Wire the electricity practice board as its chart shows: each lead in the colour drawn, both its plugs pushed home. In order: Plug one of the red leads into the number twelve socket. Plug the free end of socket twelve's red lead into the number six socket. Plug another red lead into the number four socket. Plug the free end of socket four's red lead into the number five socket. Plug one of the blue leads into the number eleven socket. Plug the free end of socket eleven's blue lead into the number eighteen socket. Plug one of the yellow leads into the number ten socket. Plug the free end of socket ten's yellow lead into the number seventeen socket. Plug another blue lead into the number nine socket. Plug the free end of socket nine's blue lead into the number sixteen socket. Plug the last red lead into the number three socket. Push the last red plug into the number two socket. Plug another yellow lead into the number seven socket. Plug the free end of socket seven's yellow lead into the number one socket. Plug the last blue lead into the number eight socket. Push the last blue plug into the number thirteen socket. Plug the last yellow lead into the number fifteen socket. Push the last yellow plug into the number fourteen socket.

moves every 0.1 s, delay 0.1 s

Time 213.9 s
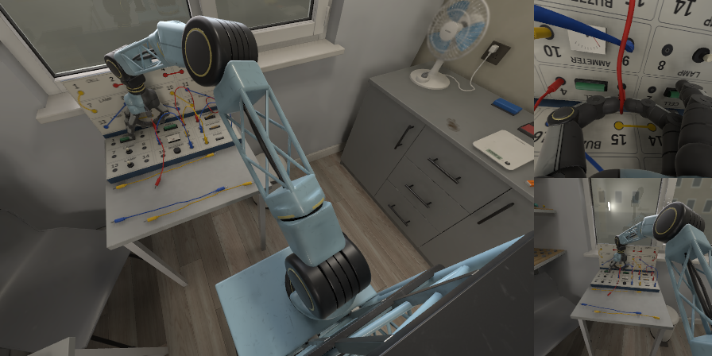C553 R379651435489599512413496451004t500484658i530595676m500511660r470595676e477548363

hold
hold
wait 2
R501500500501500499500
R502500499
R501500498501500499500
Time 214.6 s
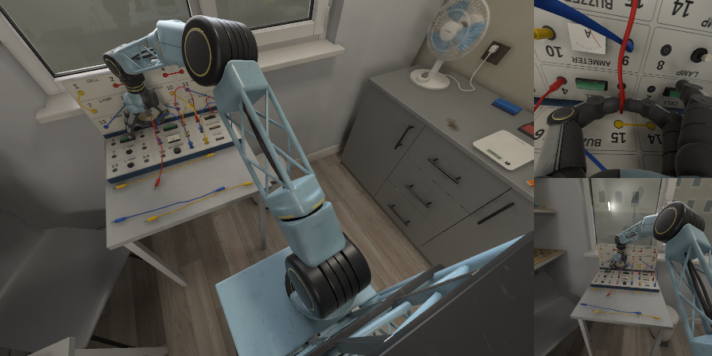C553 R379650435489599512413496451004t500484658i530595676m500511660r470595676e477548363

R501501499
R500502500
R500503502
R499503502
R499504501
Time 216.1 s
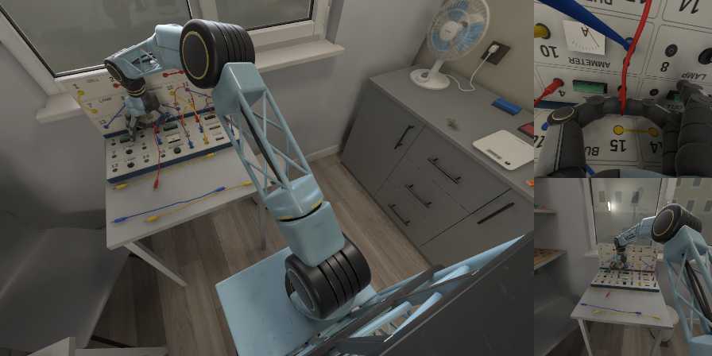C553 R378653436490599513413498451004t500484658i530596676m500512660r470595676e475549364

R500513500
R500512500
hold
hold
hold
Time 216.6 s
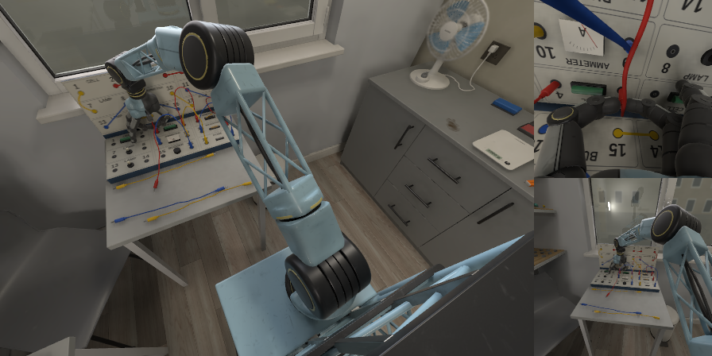C553 R378655436490599513413498451004t500484658i530595676m500512660r470595677e475550364

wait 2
R500508501t500507496m500488494
R500506501t500501500m500499500
R500503501t500499500m500501500
R500498501t500499500
R500489500t500498500m500501500
R501478498t500498500i500502499m500502500r500502499
R502461494499500501500t500495500i500514493m500506500r500515492
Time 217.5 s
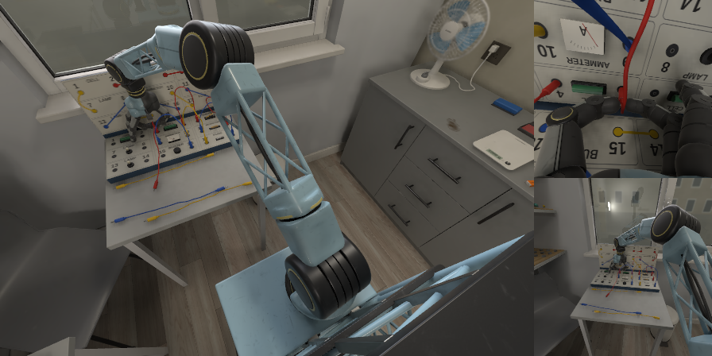C553 R378653435490599513413498451006t500483658i530595676m500512660r470595677e475549363

R503450487498500502500t500494500i500520489m500508500r500519489
R502448473498500501500r500519488
R501456458497500499500t500497500i500515490r500516489
R499473446496499498500t500499500i500512491r500512491
R499488439495499497500r500509493
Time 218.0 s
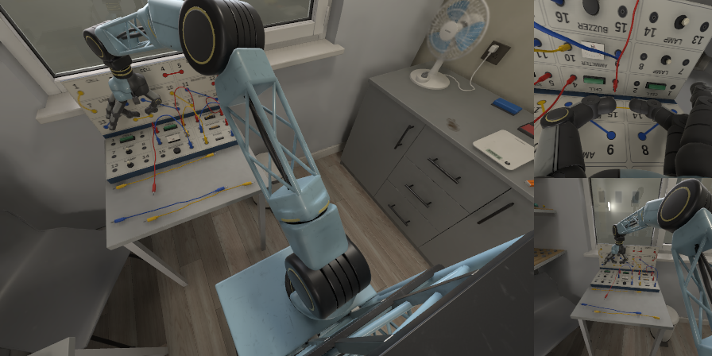C553 R379630424489599510413495451020t500477658i530615665m500520660r470616664e481536355

R499499435495500497500i500505495
R500504433494500497500r500503497
R500504433494500497500
R499504436494500497500
R500503446496500497500r500503497
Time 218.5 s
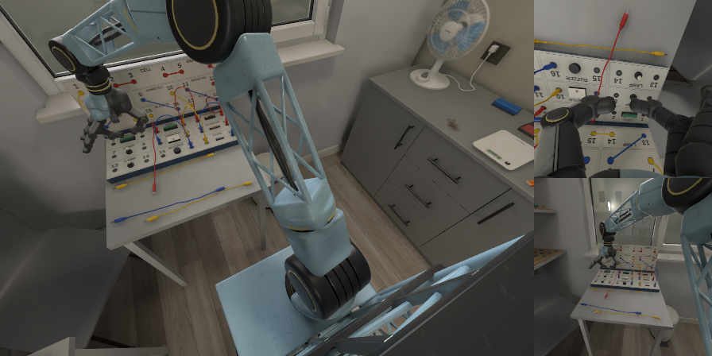C553 R379628390493600502413495451021t500477658i530624657m500520660r470623659e484525341

R502502461497500498500i500501500
R501501479497500499500
hold
R500501500
hold
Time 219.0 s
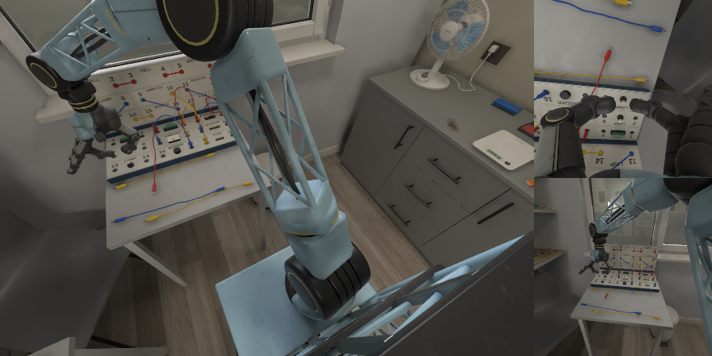C553 R380629372495600497413495451021t500477658i530625656m500520660r470622660e485521335

hold
R504507498496502498500t500501500m500499500r500503498
R509515496491505497500t500503499i500497502m500496499r500500499
R516528495484510496500t500501500i500499500m500499500r500502498
R523538494478514496500t500502499i500499501m500497499r500499501e504522537
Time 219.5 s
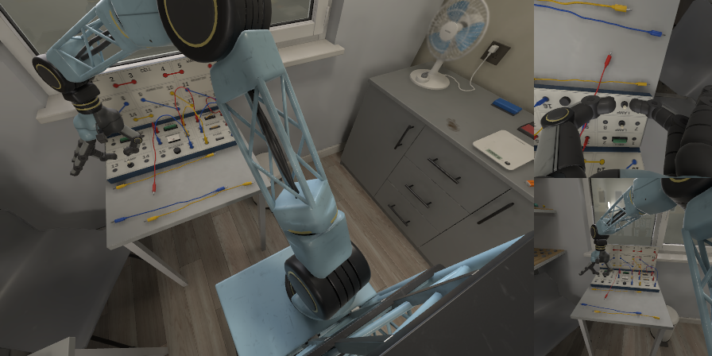C553 R381632371498600491411494455019t500477658i530624658m500520660r470623659e484523338

R526545494475515496500t500500501i500505496m500501501r500502498e509527544
R527543493475514497500i500505496r500501499
R520533494480511499500i500504496m500502501
R513521497486507500500i500502498
R506510498493504501500
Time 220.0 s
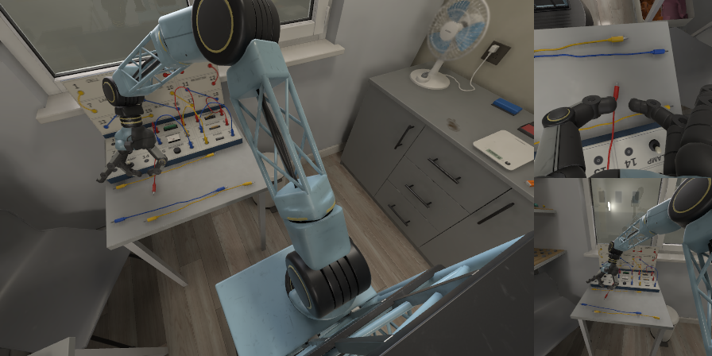C553 R394652366497588454403487481018t500478658i530623658m500519660r470624657e488535357

hold
hold
hold
hold
hold
R500507501
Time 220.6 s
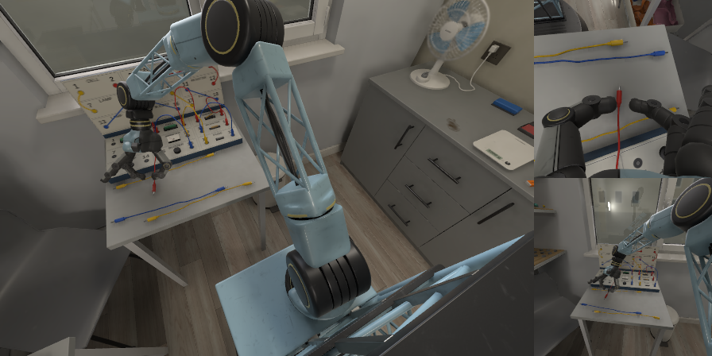C553 R395655366494585448402485486018t500478658i530625657m500520660r470624657e490537360

R500515501500499499500
R500521502
R499522501
R500517501
R500511500
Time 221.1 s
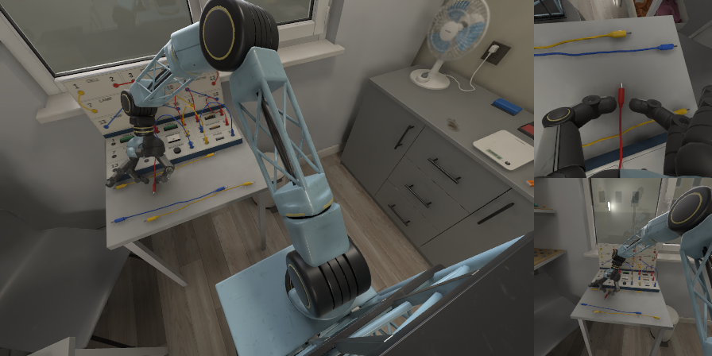C553 R395663367496585448402486485018t500478658i530625657m500520660r470624657e487541363

R500505500
hold
hold
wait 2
R501500500t500504500m500496500
Rt500506500m500495500
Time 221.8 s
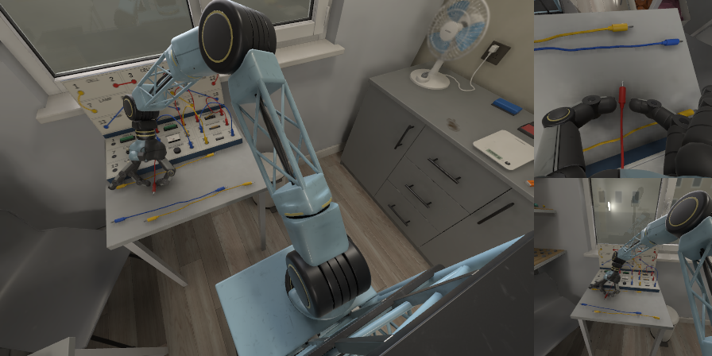C553 R395666367496585448402486485018t500478658i530625657m500520660r470624657e486543364

R500500501m500495500
R500500501t500504500m500495500
Rt500504500m500495500
Rm500495500
Rt500504500m500495500
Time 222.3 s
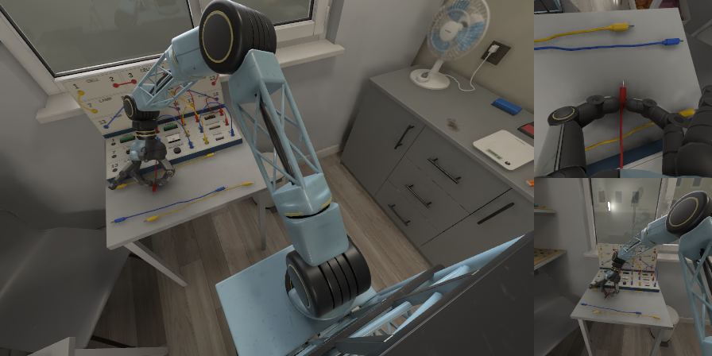C553 R395666367496585448402486485005t500484659i530625657m500512660r470624657e486543364

Rt500501498m500496498
Rt500505495i500495505m500490493r500495505
Rt500510492i500493506m500483488r500493506
Rt500512492i500493506m500482487r500493506
Ri500492506m500481488r500490508
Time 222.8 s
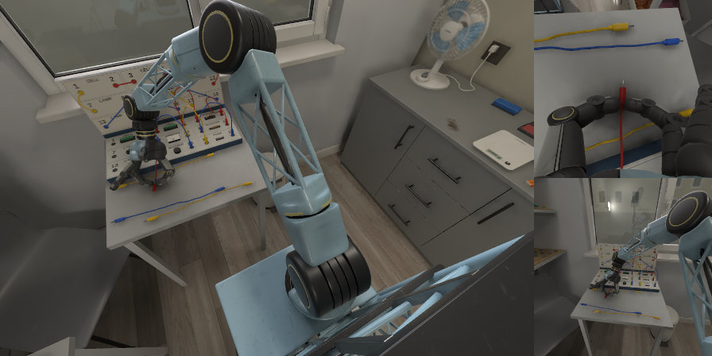C553 R395666367496585448402486485004t500484658i530619662m500512660r470617664e486543364

Ri500492506r500493505
Ri500492506r500494504
Ri500492505
Ri500492505r500496503
R501499499i500493504
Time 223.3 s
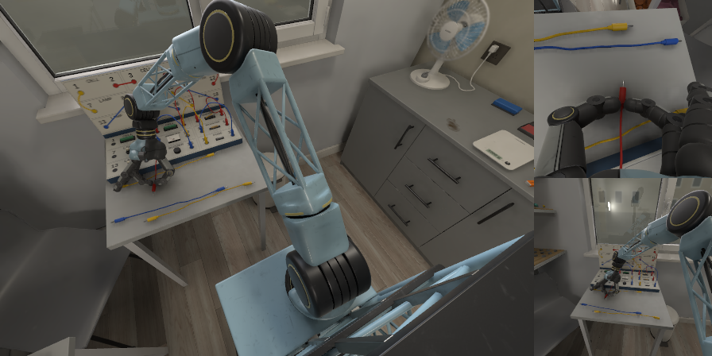C553 R395665367494586448402485485004t500484658i530608669m500511660r470610668e487543364

R501494499i500492504
R500483499504498499500
R498469499509495500500i500494503
R497460498515490501500i500494503e504469469
R496458498522484502500e505463459
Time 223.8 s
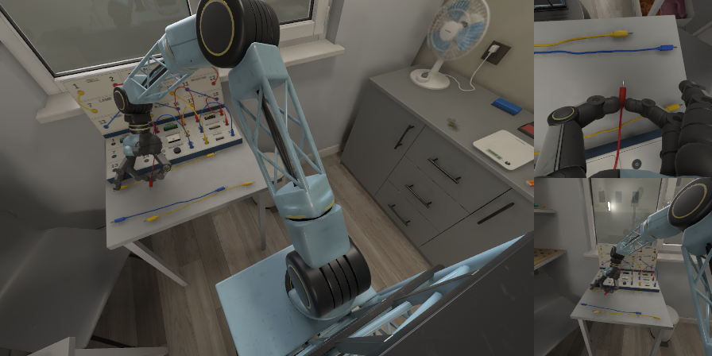C553 R394654367498591459404487476004t500484658i530598675m500511660r470608670e488534356

R493463505526482504500e504465457
R487471518524484505500
R482483535519488505500
R477493550514493505500
R474499557510497505500
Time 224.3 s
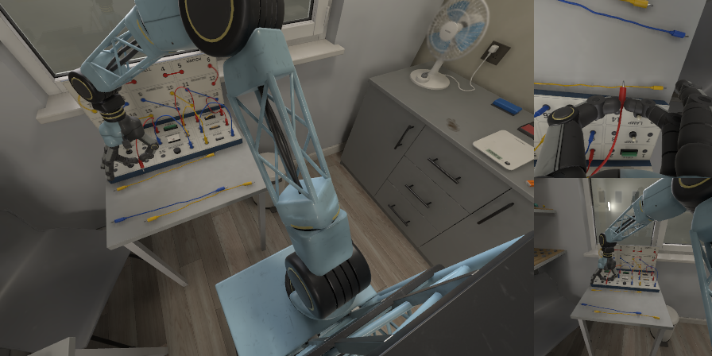C553 R388641378496600493414493450004t500484658i530595676m500511660r470608670e488524343

R473502561509498504500
R472503561509498505500
R472502560509498505500
R474503560509498505500
R475505556508498505500
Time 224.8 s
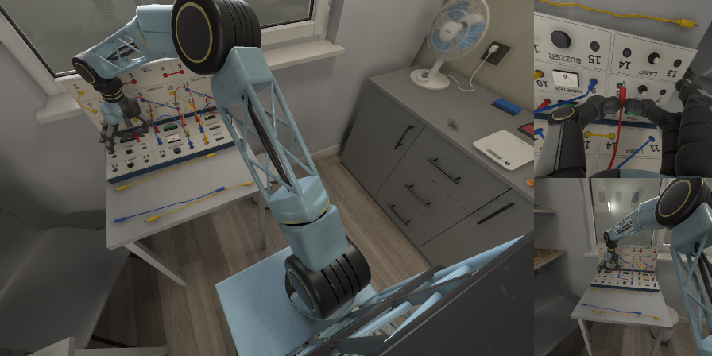C553 R373641410488599508416495445004t500484658i530595676m500511660r470608670e479536353

R479508549508499505500
R484512538507500505500
R488514525505500504500
R493513516503500502500
R496509508502500501500
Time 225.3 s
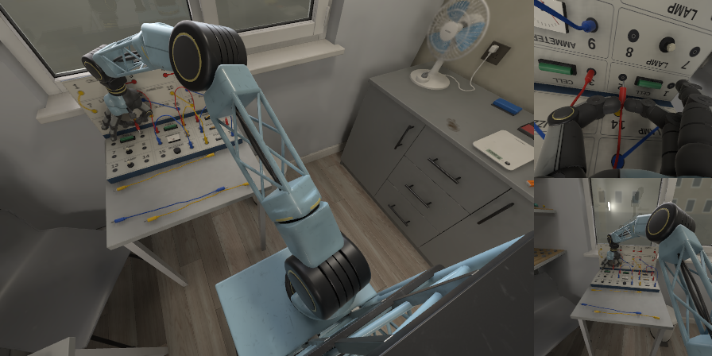C553 R363647431482597518418495444004t500484658i530595676m500511660r470608670e472549360

hold
R500500500501500501500
hold
hold
hold
R500505498501500500500
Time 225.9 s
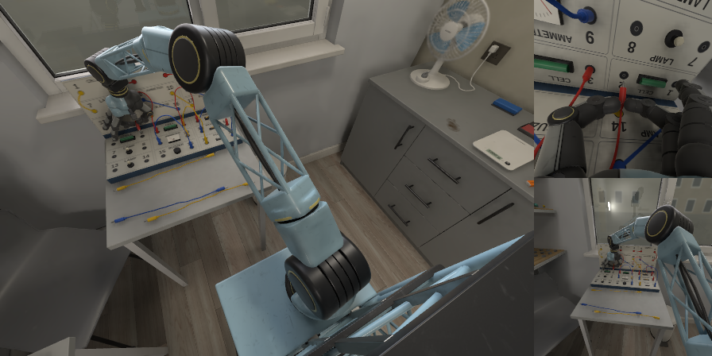C553 R363648432481596519418495444004t500484658i530595676m500511660r470608670e471550361

R500510497502500500500
R499510498502500500500
R500507499
R500504499
hold
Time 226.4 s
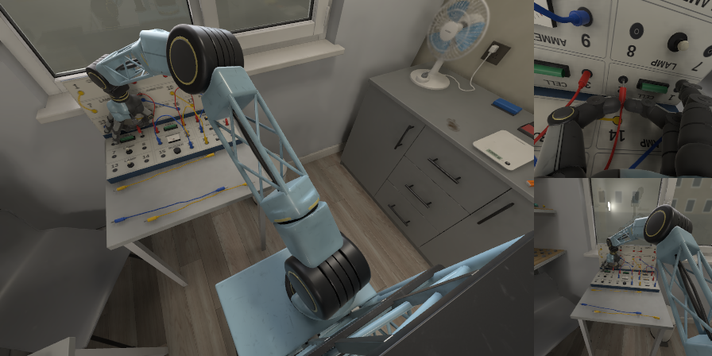C553 R363652432481596521418496444004t500484659i530595676m500511660r470608670e470550360

R500500500
hold
hold
R500501500
Rt500512493m500482489
R500502500
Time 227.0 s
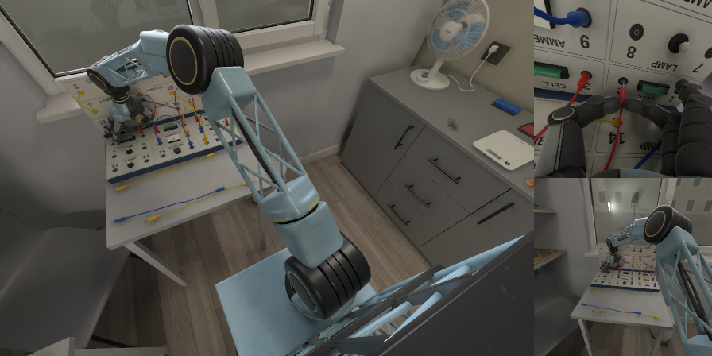C553 R363653431481596521418496444004t500484658i530595676m500511660r470608670e470550360

Rm500483490
R501502499t500511493
hold
R501502498
R501502498
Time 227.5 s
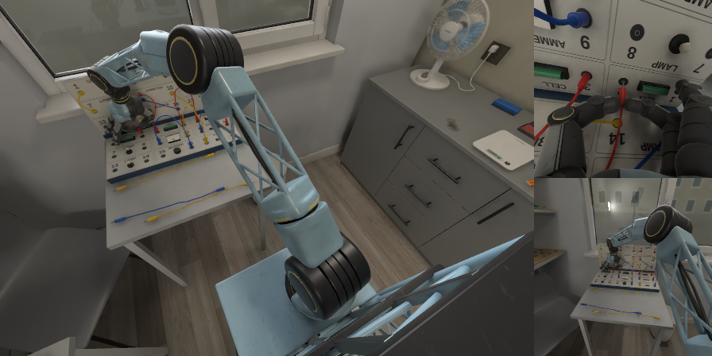C553 R363653431481596521418496444004t500484658i530595676m500511660r470608670e470550360

hold
R502503498
R502503497
R502503497
R502503497
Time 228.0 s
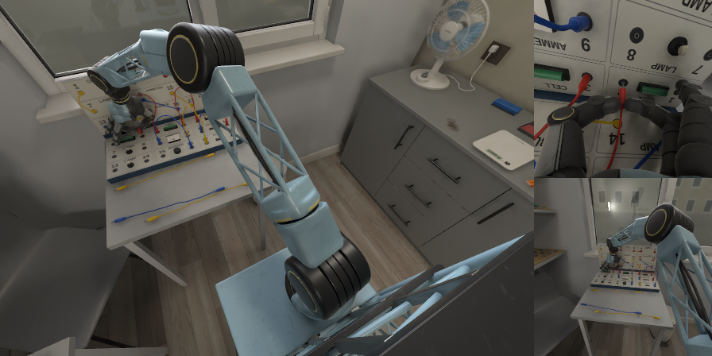C553 R363653431481596522418496444004t500484658i530595676m500511660r470608670e470549360

R502503496
R502502495
R502503495
R502503496
R502503496
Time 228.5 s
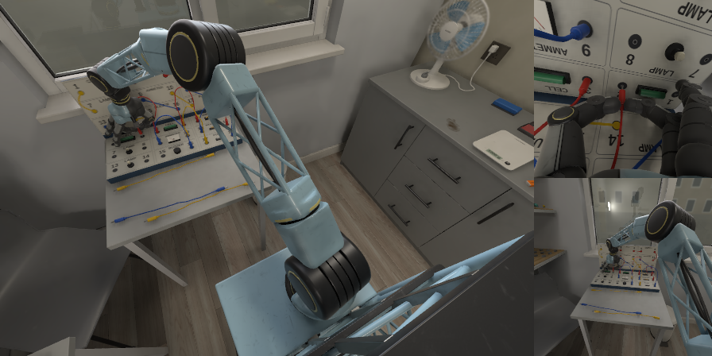C553 R364653429481596522418496444004t500484658i530595676m500511660r470608670e471548359

R502503496
R502502496
hold
hold
R500502499
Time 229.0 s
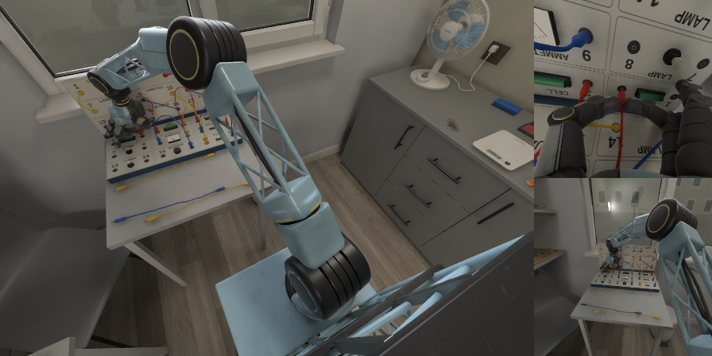C553 R365653428481596522418496444004t500484658i530595676m500512661r470608670e472546358

hold
hold
hold
R500505498t500513492m500480487
R501508498t500514492m500479487
R501510498m500479486
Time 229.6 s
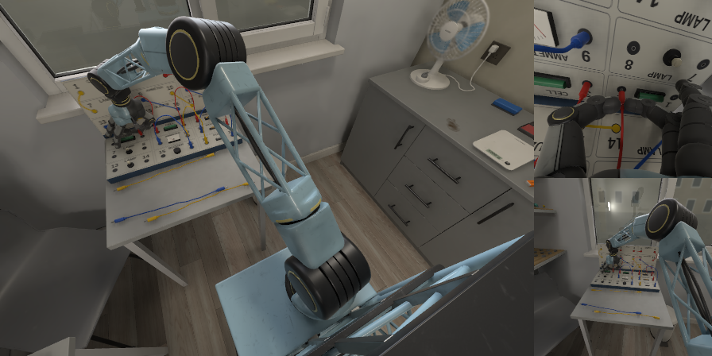C553 R365653427481596522418496444004t500484658i530595676m500512661r470608670e472546358

R501511498
R500513498
R500513499
R500510499
hold
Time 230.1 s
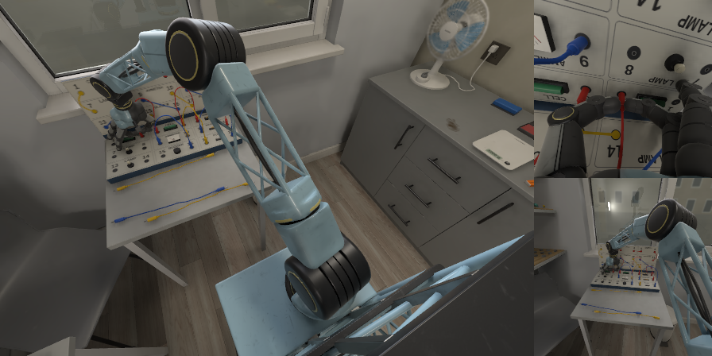C553 R365656427481596522417496444004t500484658i530595676m500512660r470608670e471547359

hold
hold
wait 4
R499506499i500499500
R499504499t500508495i500506497m500487492r500505496
R499500499t500499498i500513493m500500497
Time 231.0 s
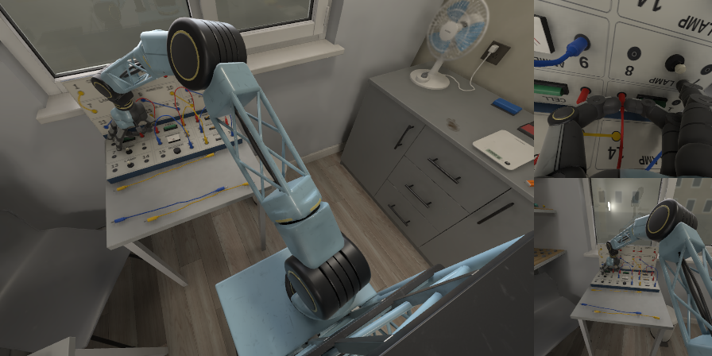C553 R365656427480596521417495444003t500485658i530596676m500511660r470608670e471547359

R499495499t500493500i500524485m500509500r500513490
R499484499t500492500i500516490m500511500
R500471498t500492500i500516489
R501459497t500496500i500510492m500504500
R501451493499500500500m500501500r500505496
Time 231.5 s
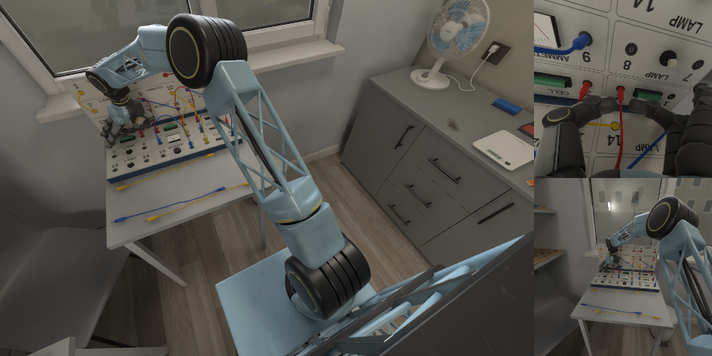C553 R365650426481596521418496444019t500478658i530617663m500520660r470619662e473544357

R506452480497500499500r500505496
R511461466495500497500i500501499
R515476454493499496500t500501500
R517490447492499495500r500502498
R520499444492500494500
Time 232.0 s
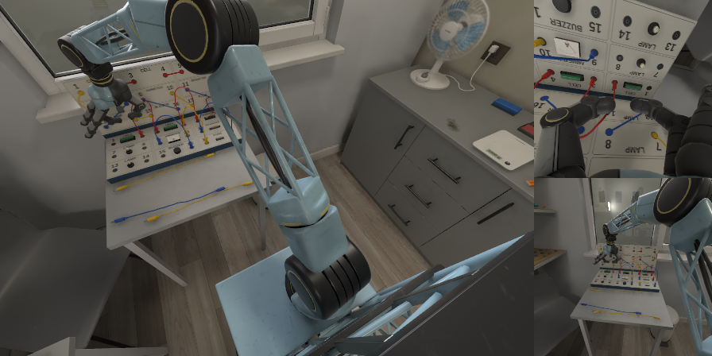C553 R369628412483597515418495443022t500476658i530625657m500521660r470623659e480532349

R521502443492500494500
R523503442491500494500
R522504444491500494500
R517504454493500495500
R512503467495499496500
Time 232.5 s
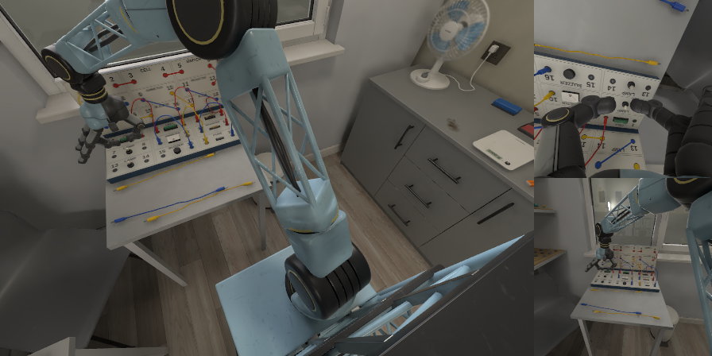C553 R380628382492600502418495444021t500477657i530625657m500521660r470623659e486522338

R507502483496500497500
hold
R500501500499500500500
hold
hold
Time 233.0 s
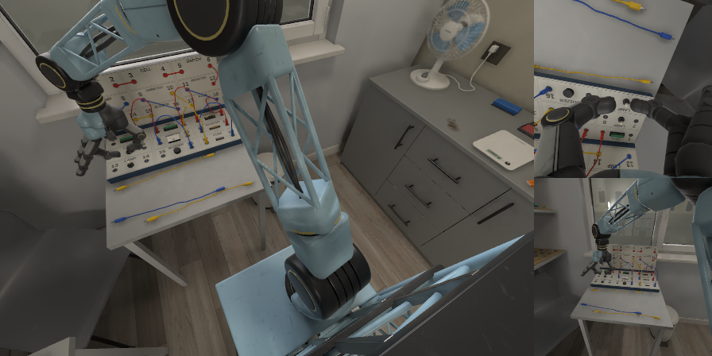C553 R384629373496600497418495444021t500477657i530625657m500521660r470623659e488520335

hold
R503499491500503499500t500501500m500498500r500502498
R505498480501507498500i500499501m500498499r500501499
R506497465502513497500i500499500m500499500r500502498
R506498455502519495500t500501500i500499501m500498500r500502498
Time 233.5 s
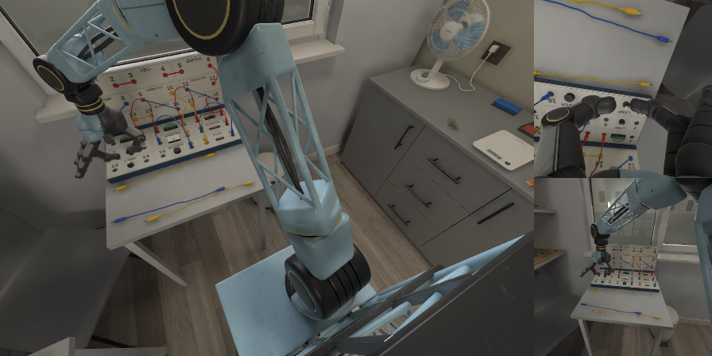C553 R385629369497600498415496448019t500478657i530625657m500520660r470622659e488518333

R504501454503526493500t500503499i500495504m500496498r500499500
R501505458502530491500t500500501i500501499m500500501r500504496
R499509463501534490500m500501501
R497511467500537489500r500505496
R495513470498539489500t500499500r500505496e473514500
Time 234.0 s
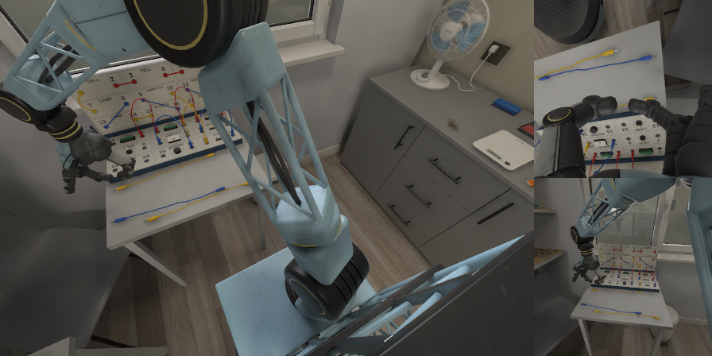C553 R387630346510600500401510495017t500479658i530623658m500519660r470620661e482515319

R493515474496541489500r500504496
R492516481494543489500r500502498
R488517490493543489500r500502498
R486518501492540491500
R485518511492534494500
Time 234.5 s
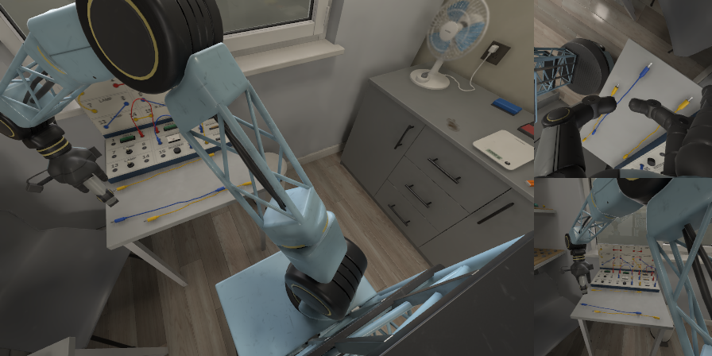C553 R383638333524595479430531564018t500478658i530624657m500519660r470622659e468524322

R487516516493525497500
R490514518496515499500
R494509515498507500500r500503497
hold
hold
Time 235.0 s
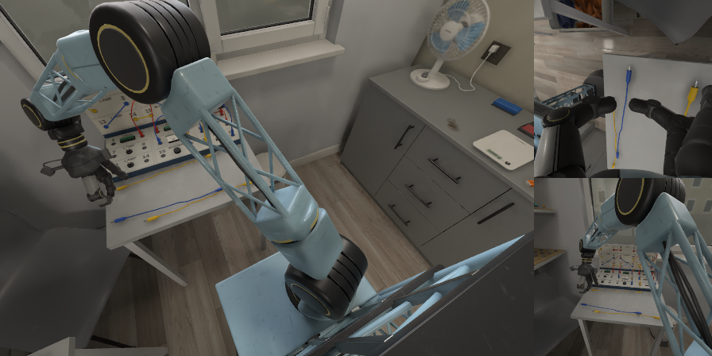C553 R376646340518590462463543583018t500478658i530624657m500519660r470623659e461533330

hold
hold
hold
hold
R500510502
R500520504
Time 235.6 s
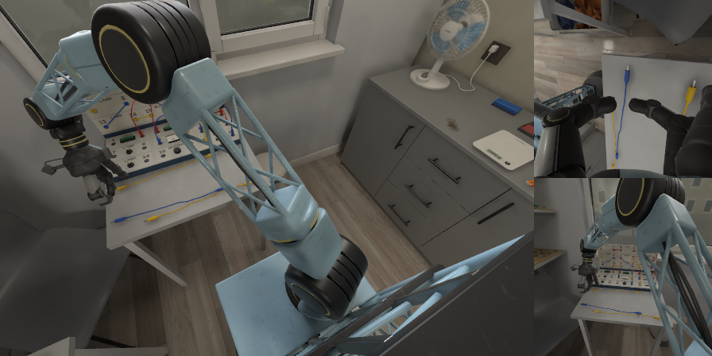C553 R376646340518591461463542583018t500478658i530624657m500519660r470622659e461533331

R500523503
R501518500
R503511494
R506505488
R511501479r500504497
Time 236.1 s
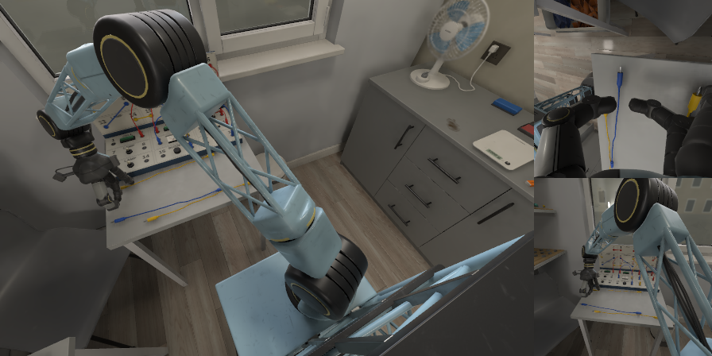C553 R377655340518591461463543583018t500478658i530624657m500519660r470623658e459536333

R514500474r500501498
R511495481r500502498
R505488492r500500499
R502478498r500500501
R501472499
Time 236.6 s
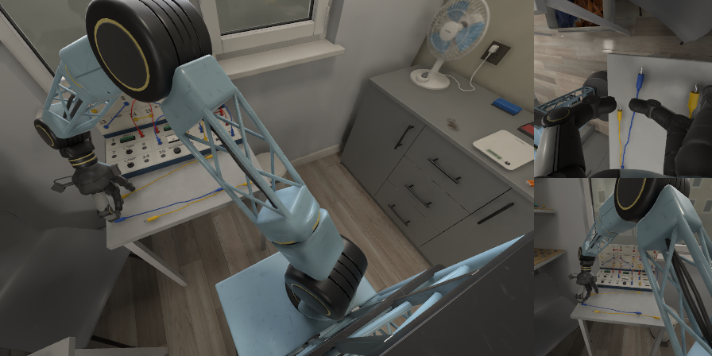C553 R382654331518591462463542583018t500478658i530624657m500519660r470626655e463530328

R501480499
hold
hold
hold
hold
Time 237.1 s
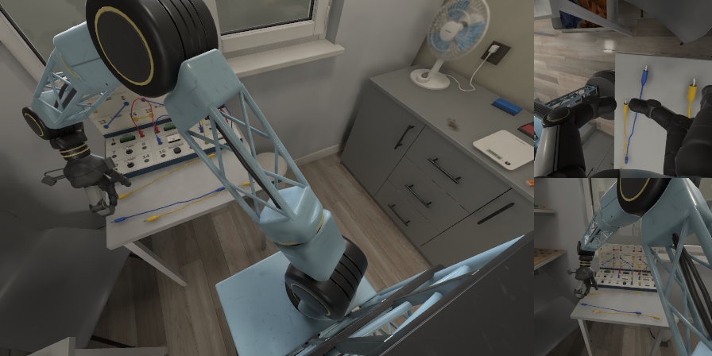C553 R382646331518591462463542583018t500478658i530624657m500519660r470625657e466527326

hold
hold
hold
hold
hold
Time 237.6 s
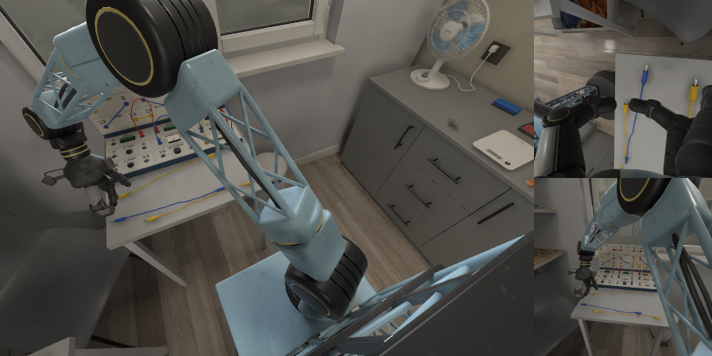C553 R382646331518591461463542583018t500478658i530624657m500519660r470625657e466527326

hold
hold
hold
hold
hold
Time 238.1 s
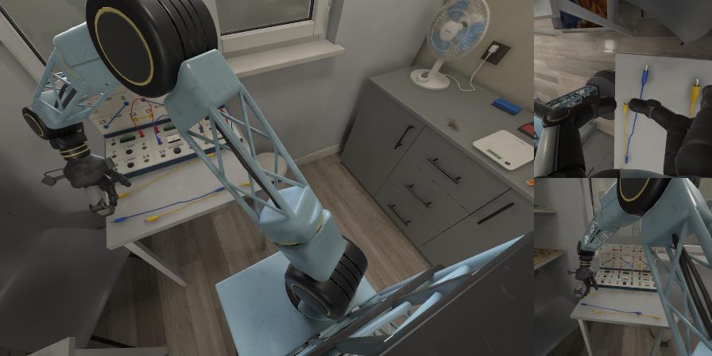C553 R382646331518591461463542583018t500478658i530624657m500519660r470625657e466527326

hold
hold
hold
hold
hold
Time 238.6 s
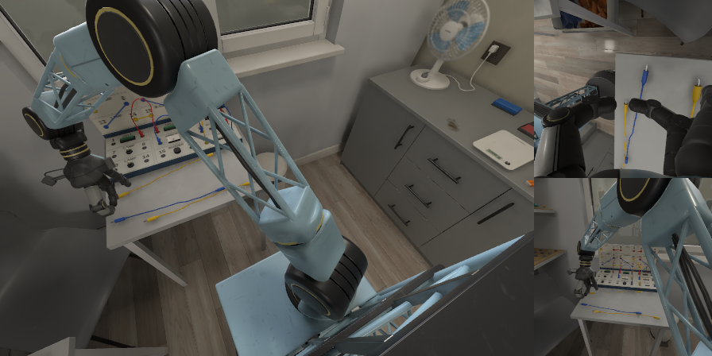C553 R382646331518591461463542583018t500478658i530624657m500519660r470625657e466527326

R503496492500498501500
R507491483501494501500
R509487477502486501500
R508488478503477501500e505491488
R504490488504468503500e501497495
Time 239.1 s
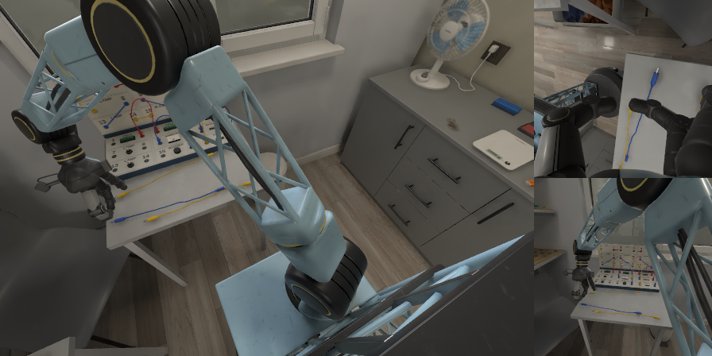C553 R384643325520591465454541579018t500478658i530624657m500519660r470625657e468524322

R499492498504461504500e498500496
R497493505504456505500e498500495
R496494508504453506500e501497495
R496494509503452507500
R496494509501452507500
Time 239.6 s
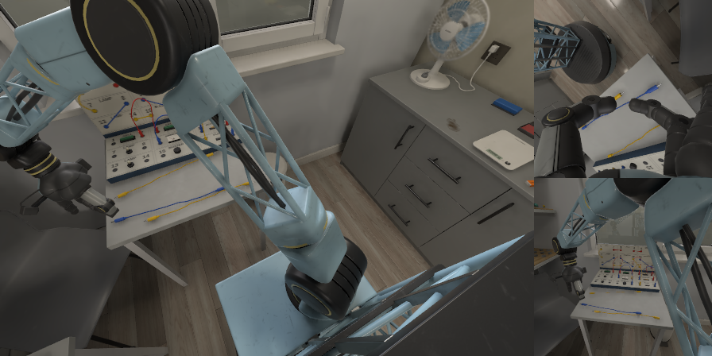C553 R385639324528595491409530528018t500478658i530624657m500519660r470625657e468523320

R497494509500453507500
R498495510499453507500
R497497510497454507500
R497499510496456506500
R496506512496458505500
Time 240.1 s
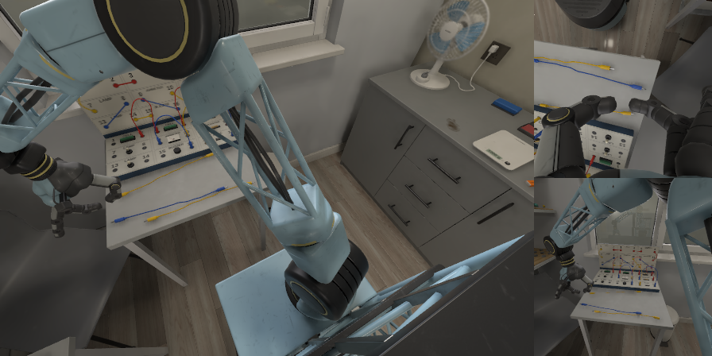C553 R382636330514599509419517444018t500478658i530624657m500519660r470625657e477518321

R495512514495459504500
R495516516494459503500
R495518517494459502500e506516537
R494519516494459502500
R492521518493460501500
